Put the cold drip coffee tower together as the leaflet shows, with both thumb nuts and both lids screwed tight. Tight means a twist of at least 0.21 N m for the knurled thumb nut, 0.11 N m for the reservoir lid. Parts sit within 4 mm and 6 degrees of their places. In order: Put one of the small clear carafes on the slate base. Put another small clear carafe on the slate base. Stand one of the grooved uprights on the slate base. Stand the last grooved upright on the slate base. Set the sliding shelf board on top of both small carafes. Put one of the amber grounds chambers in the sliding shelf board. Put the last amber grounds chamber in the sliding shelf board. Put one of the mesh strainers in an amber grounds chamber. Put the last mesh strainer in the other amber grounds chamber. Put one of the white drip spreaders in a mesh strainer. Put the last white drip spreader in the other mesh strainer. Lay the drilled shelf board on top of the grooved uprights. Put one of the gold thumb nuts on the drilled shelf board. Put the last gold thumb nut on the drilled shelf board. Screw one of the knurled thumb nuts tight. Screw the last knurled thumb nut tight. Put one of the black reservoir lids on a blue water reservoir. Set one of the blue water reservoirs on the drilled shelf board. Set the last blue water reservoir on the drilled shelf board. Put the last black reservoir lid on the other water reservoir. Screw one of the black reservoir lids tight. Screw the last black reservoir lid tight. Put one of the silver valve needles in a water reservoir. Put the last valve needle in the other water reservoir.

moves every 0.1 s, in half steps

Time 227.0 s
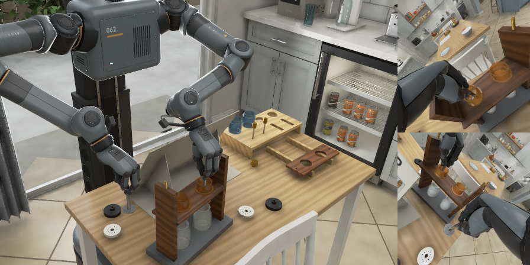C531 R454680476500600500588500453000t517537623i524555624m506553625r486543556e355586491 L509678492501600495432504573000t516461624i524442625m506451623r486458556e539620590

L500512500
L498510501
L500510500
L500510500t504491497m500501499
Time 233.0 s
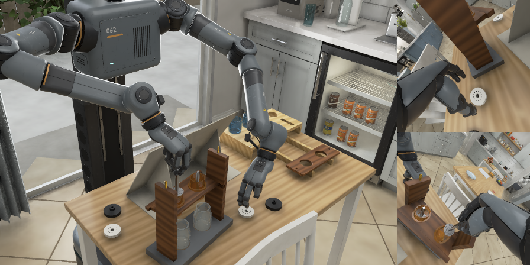C531 R490661473500600501587501451000t517538623i524556624m506553625r486543556e381587480 L549715510500600500553500585075t517500624i528407625m506408625r487460566e543623604

R518500491 L494528506500506500500
R513500493 L498520505500506500500
R509500495 L497514503
hold
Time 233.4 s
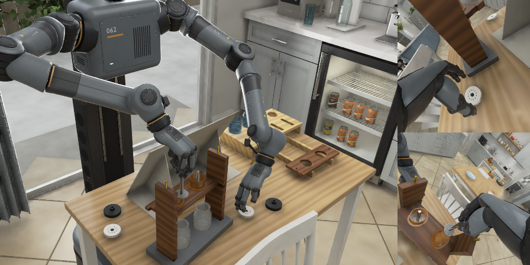C531 R493661471500600500587501451000t517538623i524556624m506553625r486543556e384587479 L548720511500600500556500583075t517500624i528407625m506408625r487460566e541626602

L501502502
hold
hold
hold
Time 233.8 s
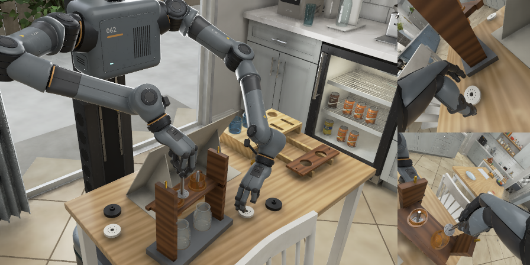C531 R493661471500600500587500451000t517538623i524556624m506553625r486543556e384587479 L548720512500600500556500583075t517500624i528407625m506408625r487460566e541627602

L500492500t499496500i500504500m500505500
L500486500
L501476502t500496500i500504500m500505500
L499468504t500496500i500504500m500505500e515474512
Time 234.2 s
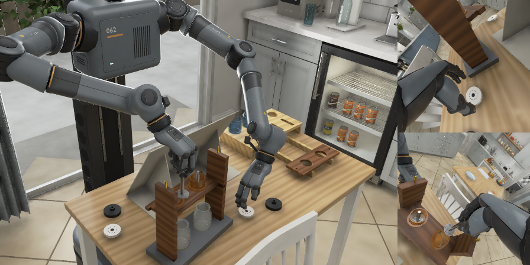C531 R493661471500600500587500451000t517538623i524556624m506553625r486543556e384587479 L548716512500600500556500583067t517496624i527412625m506413625r487460566e542625604

L502458506t500496500i500504500m500505500
R500500500 L502448506t500496500i500504500m500505500
L502438506t500496500i500504500m500505500
L502430506t500496500i500504500m500505500
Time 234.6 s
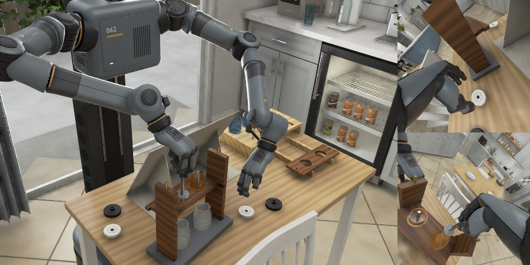C531 R493661471500600500587500451000t517538623i524556624m506553625r486543556e384587479 L548704513500600500556500583056t517491624i527417625m506419625r487460566e546618608

L502422506t500496500i500504500m500505500
L498418505500502500500t500496500i500505500m500505500e518452521
L494416506t500496500i500505500m500505500
L488418508500504500500t500496500i500505500m500505500
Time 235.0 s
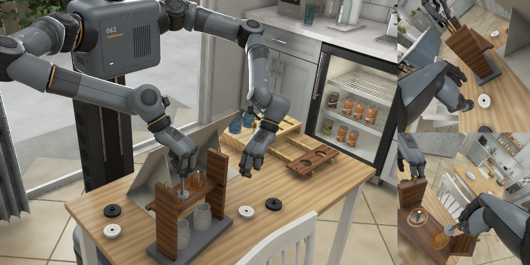C531 R493661471500600500587500451000t517538623i524556624m506553625r486543556e384587479 L548687514500600500557500582045t517486624i526423625m506426625r487460566e550608614

L482418510500504500500t500496500i499505500m500505500
L475420513503506501500t500496500i499506500m500505500
L467424514501508502500t500495500i499506500m500505500e505458521
L458428515501508502500t500495500i499506500m500505500
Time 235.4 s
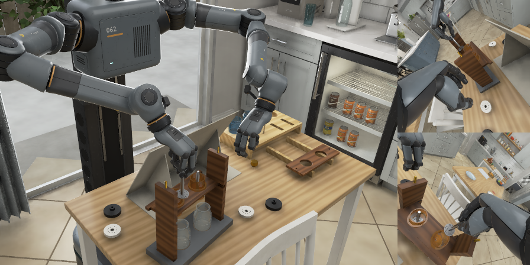C531 R493661471500600500587500451000t517538623i524556624m506553625r486543556e384587479 L542670517500600500561500579034t517481624i526430625m506432625r487460566e552599619

L447436517501508502500t500495500i499506500m500505500
L439448519500506500500t500495500i499506500m500505500
L431460520500504500500t500495500i499506500m500505500
L425474522501504502500t500494500i499507500m500505500
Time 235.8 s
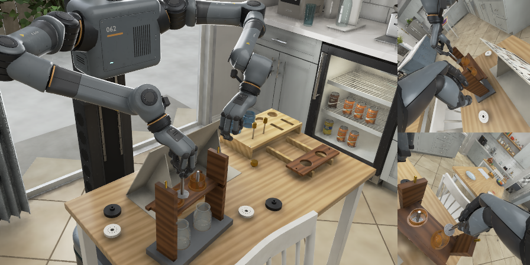C531 R493661471500600500587500451000t517538623i524556624m506553625r486543556e384587479 L528659521500600500564500577021t517475624i525437625m506438625r487460566e552593624

L421490523t500494500i499507500m500505500
L419500522t500494500i499507500m500505500e499488504
L417512512t500494500i499507500m500505500
L419522499500500500500t500494500i499506499m500505500
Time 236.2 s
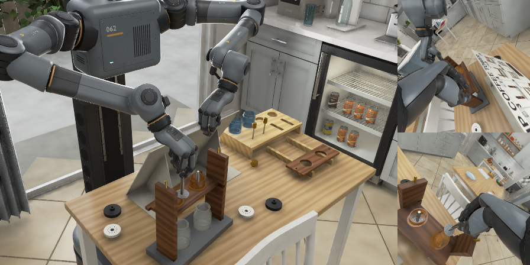C531 R493661471500600500587500451000t517538623i524556624m506553625r486543556e384587479 L510660524500600500564500577006t517468624i524445626m506444625r487460566e552591625

L428532481t500494500m500505500
L437540467t500494500
L445544458t500494500
L451546451t500494499
